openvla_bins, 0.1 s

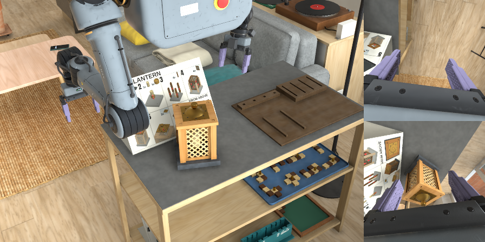R 201 -215 1702, -13 92 36, 82 30 -48, 94. L -345 -29 1497, 5 81 59, -87 32 -36, 94. Base. Camera 1966, -5 -81 -59

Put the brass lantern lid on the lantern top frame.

128 128 128 128 128 128 255 128 128 128 128 128 128 255 128 128 128
